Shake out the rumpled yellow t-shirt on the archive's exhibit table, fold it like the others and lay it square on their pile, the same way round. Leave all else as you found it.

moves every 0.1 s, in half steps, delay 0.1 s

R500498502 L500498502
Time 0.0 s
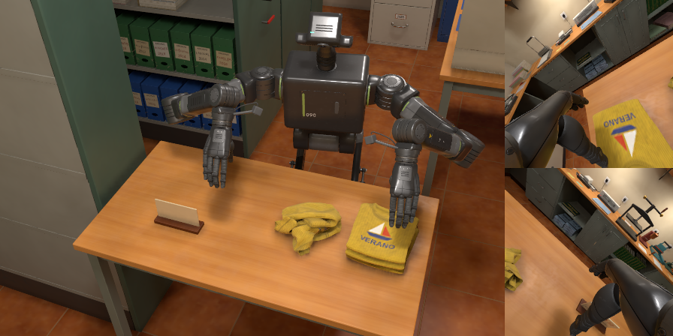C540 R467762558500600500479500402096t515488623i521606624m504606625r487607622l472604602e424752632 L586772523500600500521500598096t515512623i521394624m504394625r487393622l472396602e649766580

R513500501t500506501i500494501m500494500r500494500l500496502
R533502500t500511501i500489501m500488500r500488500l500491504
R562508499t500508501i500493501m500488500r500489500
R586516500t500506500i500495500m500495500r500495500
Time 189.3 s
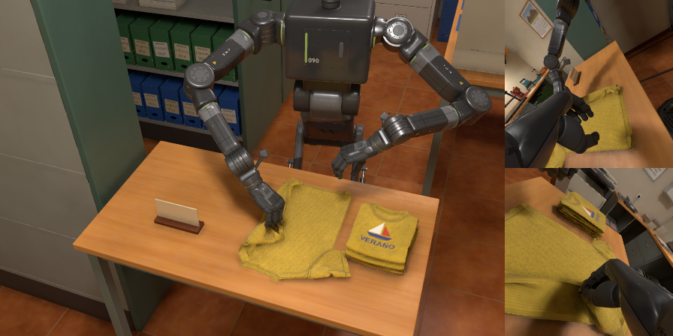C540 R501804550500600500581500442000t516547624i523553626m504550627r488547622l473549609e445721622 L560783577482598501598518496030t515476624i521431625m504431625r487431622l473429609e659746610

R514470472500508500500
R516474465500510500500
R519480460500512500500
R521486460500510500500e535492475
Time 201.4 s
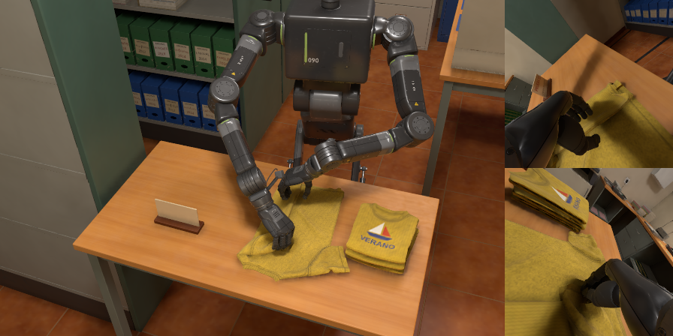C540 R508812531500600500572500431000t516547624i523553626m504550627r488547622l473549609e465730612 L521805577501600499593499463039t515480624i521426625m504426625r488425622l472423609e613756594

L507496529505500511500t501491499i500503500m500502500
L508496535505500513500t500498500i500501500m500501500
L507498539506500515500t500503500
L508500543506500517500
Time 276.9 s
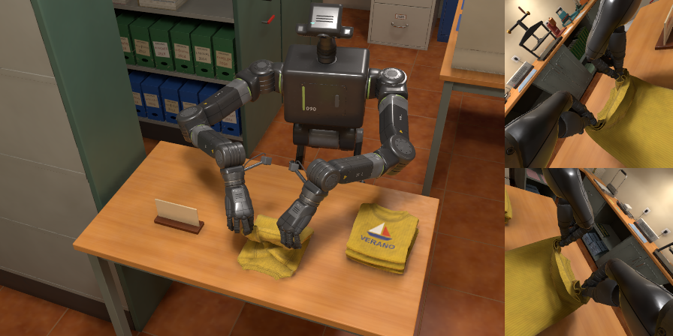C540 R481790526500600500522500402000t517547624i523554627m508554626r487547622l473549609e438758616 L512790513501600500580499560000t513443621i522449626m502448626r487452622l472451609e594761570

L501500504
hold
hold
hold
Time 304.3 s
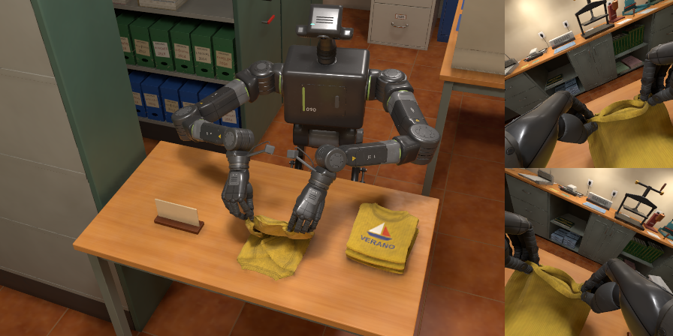C540 R485780534525595483462494408000t516539624i522551626m502548625r488547621l472549610e433760623 L516780522471595504534506594000t520458624i522444627m503454625r488453621l472451610e613750569

R523462552 L522464550
R519472543498502500500 L519472543498500500500
R514482532 L514480532499500502500
R508490517 L509490518
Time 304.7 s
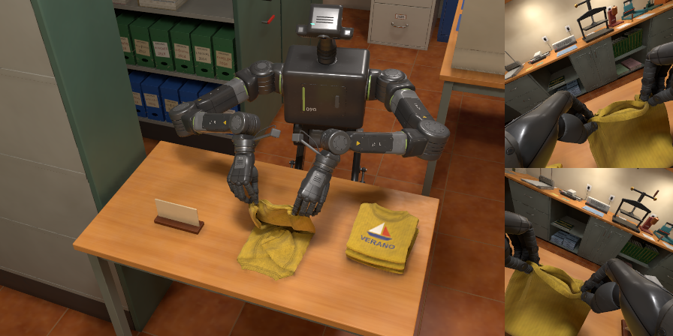C540 R488775542524595481461491408000t516539624i522551626m502548625r488547621l472549610e431758625 L519775530470595502534508594000t520458624i522443627m503454625r488453621l472451610e619748569

L504496507500500500500
hold
hold
hold
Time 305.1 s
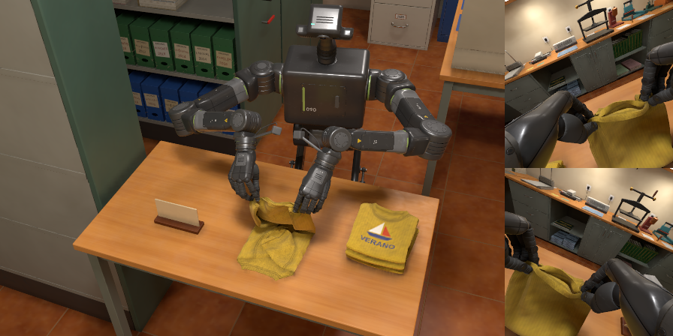C540 R488774543524595482461492408000t516539624i522551626m502548625r488547621l472549610e431758625 L520775530470595502534508594000t520458624i522443627m503454625r488453621l472451610e619748570

hold
hold
L500496502
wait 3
R499502494 L499502494
R494508483 L494508485502500500500
R489516470502498500500 L489516470
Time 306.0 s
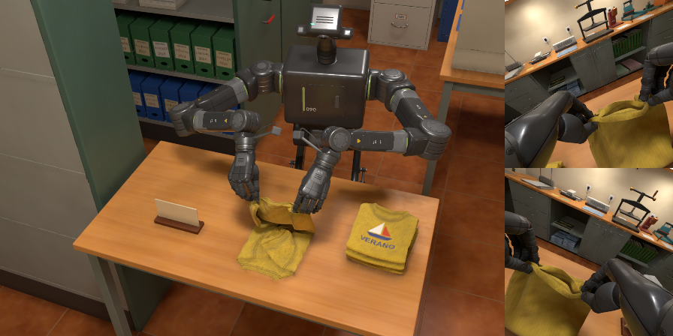C540 R488775541524595482461492408000t516539624i522551626m502548625r488547621l472549610e431758624 L519775529470595503534508594000t520458624i522443627m503454625r488453621l472451610e618748569

R484524461504498499500 L484522461504500499500
R481530455505498497500 L483530457504502499500e470508497
R481534455 L483534457504502499500
R481536457503498497500 L486536458506502499500
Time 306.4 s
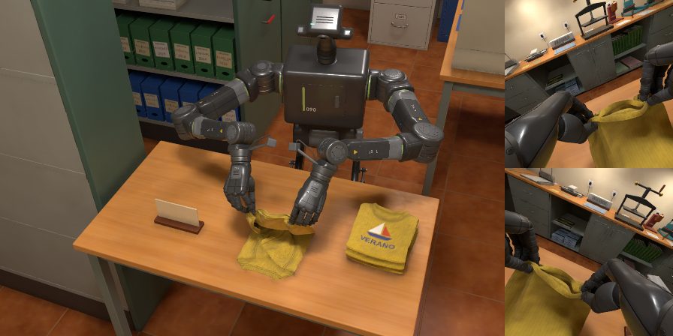C540 R484780534525596485463495407000t516539624i522551626m502548625r488547621l472549610e433760623 L516780522471595506535505594000t520458624i522443627m503454625r488453621l472451610e614749569

R482540459506498499500e515508484 L488540460505502497500
R482544461508498498500 L489544462508502498500
R483546463510498498500 L489546464508502498500
R486550466509498496500 L490550467510502498500
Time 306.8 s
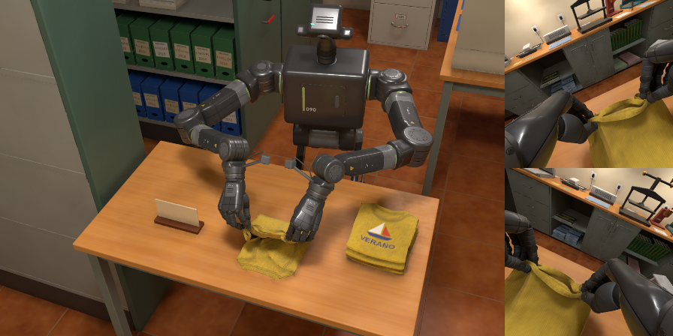C540 R480790525527596491464501407000t516539624i522551626m502548625r488547621l472549610e436763619 L513790513473596512536499593000t520458624i522443627m503454625r488453621l472451610e605754568

R486552468509496496500 L491552471509504496500
R490554474512496497500 L492554475511504493500
R490556478512496499500 L493554479510504491500
R494554483512498499500 L494554483510504491500
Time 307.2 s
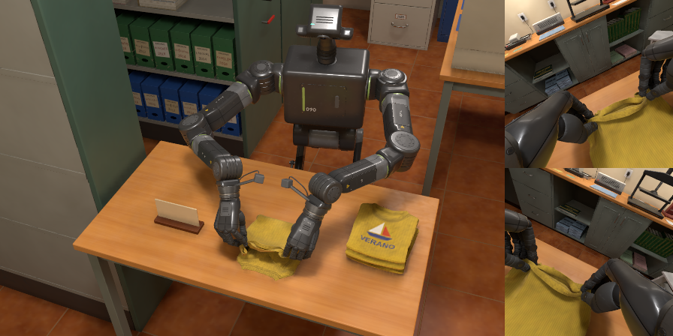C540 R478801519530595499467510406000t515539624i522551626m502548625r488547621l472549610e441766615 L511801508477595520539490592000t520458624i522443627m503454625r488453621l472451610e595758569

R495552487512498499500 L497552486508502492500
R496542493510498500500 L498542492507502494500
R499530496506498501500 L499528496505502495500
R502514500 L502514500
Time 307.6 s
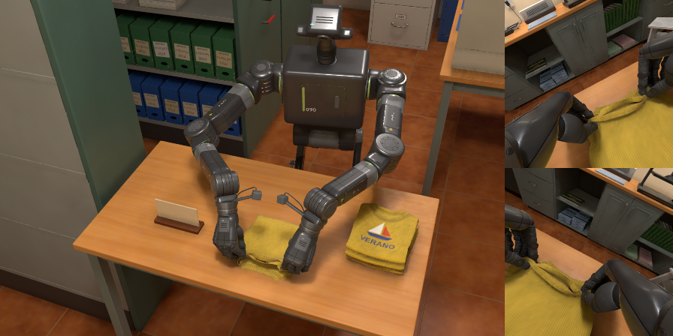C540 R477810517530595506468516407000t516539624i522551626m502548625r488547621l472549610e445769613 L510810506482595525540484590000t520458624i522443627m503454625r488453621l472451610e585760571

L502504501500500500500
R502498501500500502500
hold
L503498503
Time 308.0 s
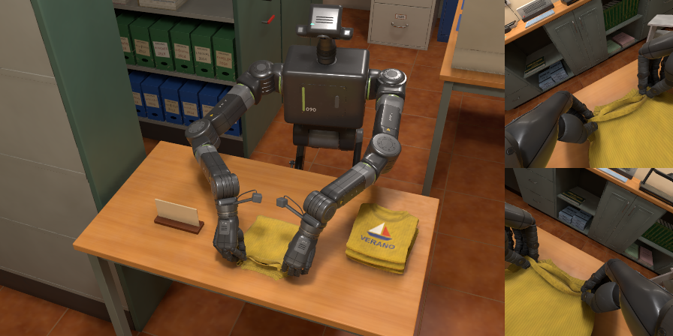C540 R477811517530595507469517407000t516539624i522551626m502548625r488547621l472549610e445769612 L510811505482595525540483590000t520458624i522443627m503454625r488453621l472451610e585760572

hold
R500496502
hold
hold
hold
R500496502
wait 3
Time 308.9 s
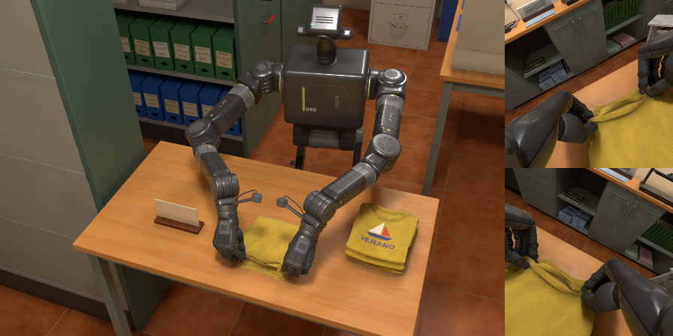C540 R476810517530595507469517407000t516539624i522551626m502548625r488547621l472549610e445769612 L510811506482595525540483590000t520458624i522443627m503454625r488453621l472451610e585760571

hold
R504498499 L504496501
R507498496 L504496499
R509496494 L501496498
R507496494 L501496498
R507496494 L501496498
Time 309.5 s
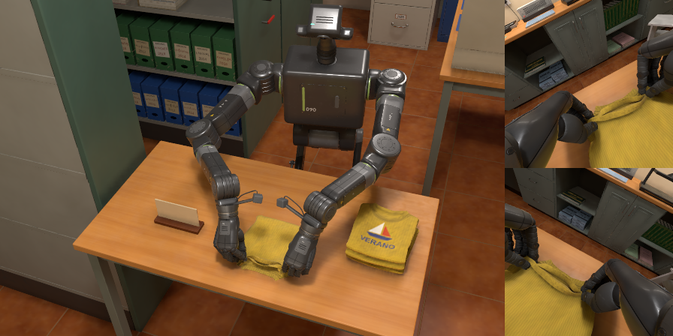C540 R477810516530595507469517407000t515539624i522551626m502548625r488547621l472549610e446768612 L510811505482595525540483590000t520458624i522443627m503454625r488453621l472451610e584760572

R507496494 L501496498
hold
hold
R502498501
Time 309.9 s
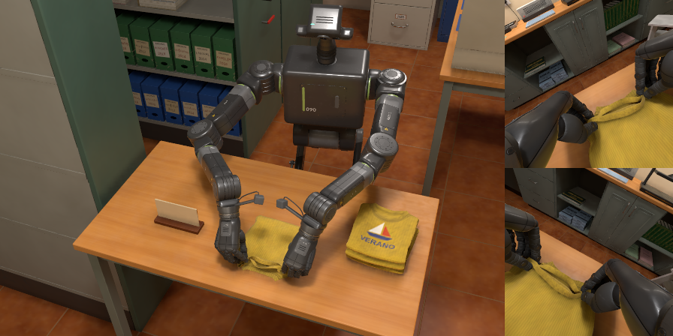C540 R478810515530595507469517407000t515539624i522551626m502548625r488547621l472549610e447768610 L510810504482595525540483590000t520458624i522443627m503454625r488453621l472451610e582760572

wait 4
R502500501
hold
hold
hold
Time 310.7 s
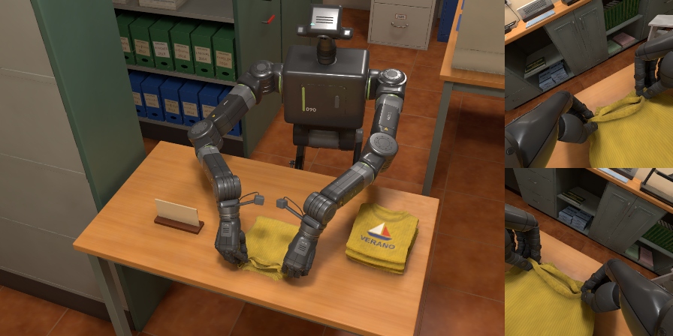C540 R478811515530595507469517407000t515539624i522551626m502548625r488547621l472549610e447768610 L510810504482595525540483590000t520458624i522443627m503454625r488453621l472451610e583760572

hold
R502496500498500500500t506542475i496473485 L502498501498500500500t502461476
R500496498496500501500t504531484i497482491m502495496r499505501l499505500 L501498498496498501500t500472485i498521491m501503497r499494501l499495500
R499498496496502501500t501506497i499502499m502510500r499517502l498515501 L501498496496498501500t497497497i499503497m500488501r499489500l498486501
R499498496494502501500t500487500i499515500m501518501r500516500l500521500 L499496496495498503500t496515501i501489499m500481502r499477502l500480500
R499496496493502504500t499483501i499515499m501516500r500516499e498496500 L500496498493498504500t496520501i504486499m501483500r500484500l501485500
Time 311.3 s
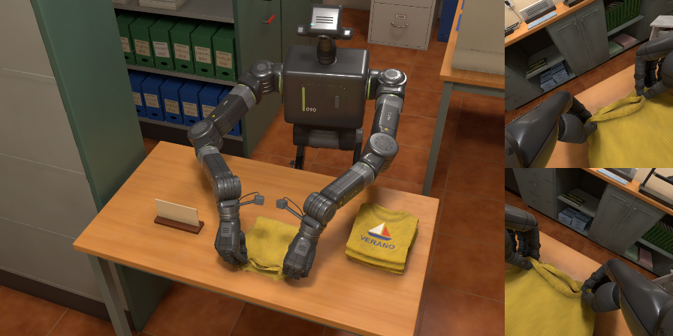C540 R478811514529595505468515406000t516541623i522555626m503554625r487557623l471558610e447769611 L510811503482596523539485591000t519457622i518441627m504449624r487446622l471442610e583760572

R499494496493502504500t499481501i499516498m501515500r501509499l501508499 L501496498493498504500t496521501i502488498m501481500r501489500l501492499
R501490496491502504500t499492501i500507500m501506500l501503499 L501494498491498504500t498509501i501495499m501491500l501496499
R501492494490502502500t500499500i500502500m500502500 L499492496491498504500t500501501i500501500m500496501
R499492494491504504500r500501500 L499490494491498504500m500502500
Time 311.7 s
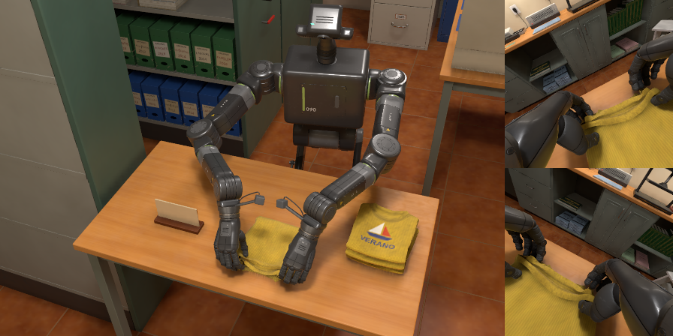C540 R477810513527596499466509406033t515523624i521571625m504570625r488569622l472571609e446768611 L509810502479596518538491592034t514478624i522429625m505429625r488431622l472430609e586761571

R498490492491504504500i500498500m500499500 L498488492490498502500t501492499i499501500m500501500r500503499l500502500
R498486492491502504500i500499500 L498486492490496502500t500499500i500501500m500501500r500500499l500499500
R499482494490502502500 L499482494491496504500l500499500
R499476496 L500476498e506488499
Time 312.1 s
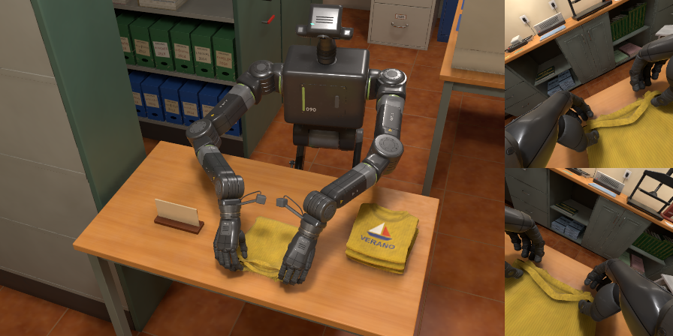C540 R476808511525597493465502407030t515524624i521569625m504569625r488569622l473571609e446768612 L508808500477597511536498593028t515473624i521431625m504431625r488432621l472430609e587761571

R500470502 L504470501t500501500e505482497
R504462509 L506464509
R508462515500500502500 L508462517
R507472513 L508472515
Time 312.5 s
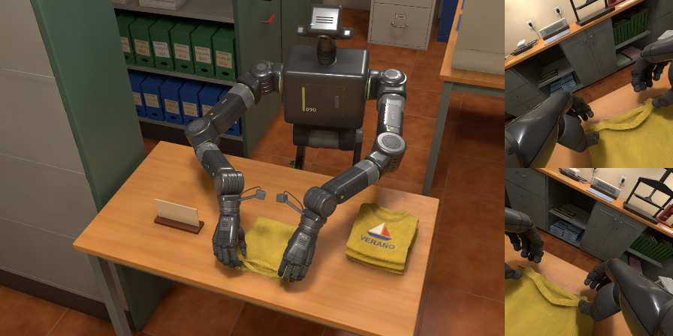C540 R476804511525596491464500407030t515524624i521569625m504569625r488570622l473571609e445767612 L508804499476597510536500593029t515475625i521431625m504431625r488431621l472429609e589758570

R506486507
R502496501500500500500
hold
hold
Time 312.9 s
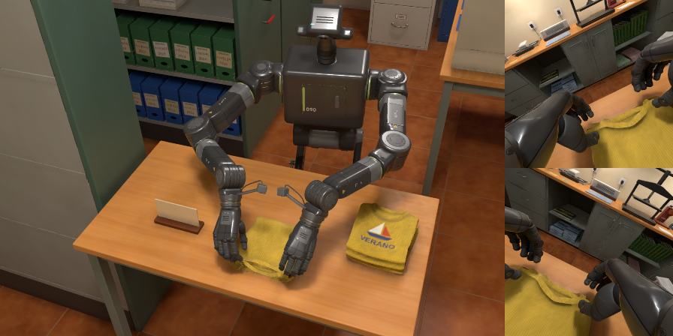C540 R477801512524597491464500407030t515524624i521569625m504569625r488570622l473571609e444766612 L509801501476597510536500593029t515475625i521431625m504431625r488431621l472429609e591757570

hold
R508492517498498500500t500499500i500502500m500501500r500501500l500502500 L508492517498502500500t500502500i500498500m500499500r500498500l500498500
R514488534496498501500 L514488532496502501500
R523484554495496503500i500501500r500501500 L523482552494504501500l500499500
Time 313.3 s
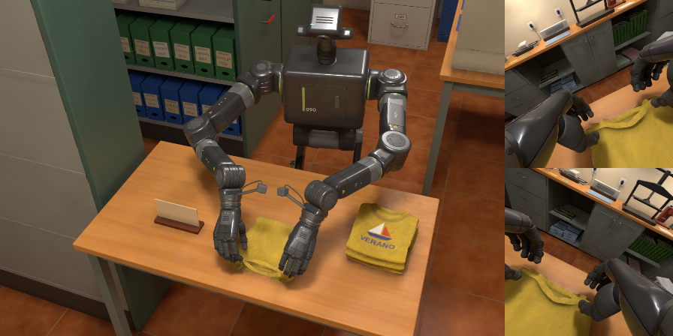C540 R478800513524597490465499406031t515524624i521570625m504570625r488570622l473572609e442766614 L510800502476597509537500593031t515476625i521431625m504430625r488430621l472428609e595757569

R532482571493494504500e462498538 L529482569492506502500
R534482582493492506500 L534484582490508502500
R538488590493492506500 L536488588490508502500e583498503
R539496593491492506500 L537496592490508502500e578500506
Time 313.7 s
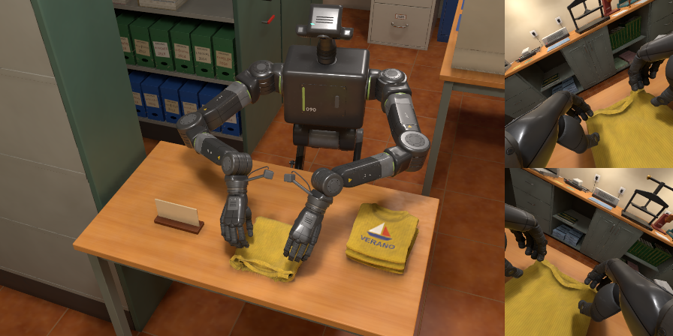C540 R483797527521597486468494405032t515524624i521570625m504570625r488571622l473573609e434766622 L515797515475597504540507591032t515477625i521430626m504430625r488429621l472427609e612757569

R542502595491492506500 L539502593490508500500
R540508595489492507500 L539508593488508501500
R541514593491492506500 L539514591488510503500
R535522584491492506500 L534524582490508502500
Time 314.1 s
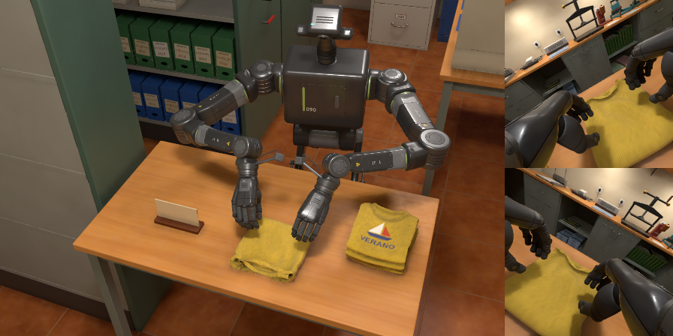C540 R490798545518596480473485405032t515524624i521570625m504570625r488571622l473573609e429769631 L522798533474596497544515588032t515477625i521430626m504430625r488429621l472427609e626759571

R529528569495494503500e488514528 L527530568494506501500
R520534549 L520534549
R516532531500498500500 L514532532
R508522517 L508520517500500500500
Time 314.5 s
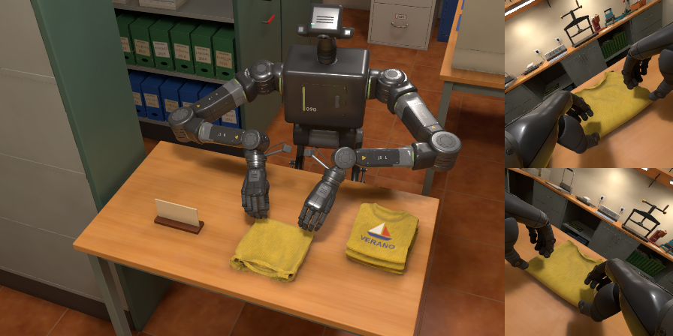C540 R495803556516596477477481405032t515524624i521570625m504570625r488571622l473573609e427771635 L526803544472596494547519586032t515477625i521430626m504430625r488429621l472427609e631763574

L502508508
hold
hold
hold
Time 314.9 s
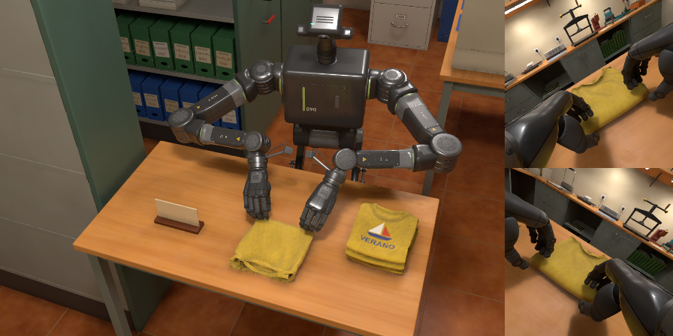C540 R496806558516596477477481404032t515524624i521570625m504570625r488571622l473573609e427773636 L527806546472596494547519586032t515477625i521430626m504430625r488429621l472427609e632765574

hold
hold
L500498500
hold
L500498500
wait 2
R500504500 L501504498
R499510496 L501510496
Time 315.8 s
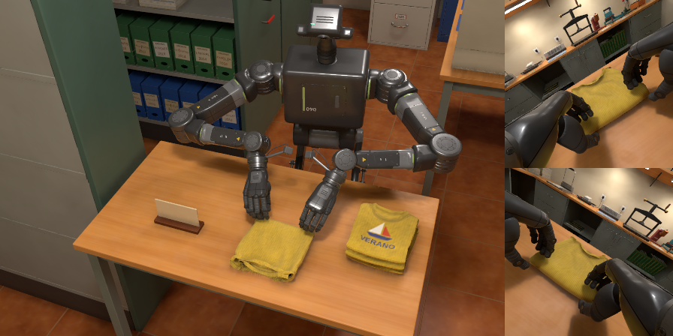C540 R496806558516596477477481404032t515524624i521570625m504570625r488571622l473573609e427773636 L527806546472596494547519586032t515477625i521430626m504430625r488429621l472427609e632765574

R499514494 L501514494e498500499
R498514492 L501514494
R499514494 L500512492
R499512496 L501512494
